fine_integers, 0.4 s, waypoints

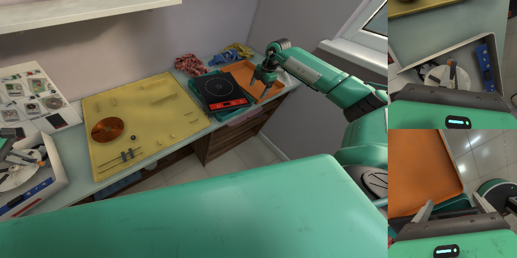R 619 -469 885, 0 0 -100, -100 -7 0, 100. L 407 560 900, 0 -1 -100, -100 3 0, 13. Base. Camera 123 -13 1361, 54 -11 -83, -20 -98 0
61864,-46874,88539,-22952,21406,30,10000,40668,55954,89996,21852,-22478,85,1274,0,0,0

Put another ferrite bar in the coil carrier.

61863,-46863,88548,-22962,21415,44,10000,41204,59817,87531,22575,-21845,5,0,-20,-5,0
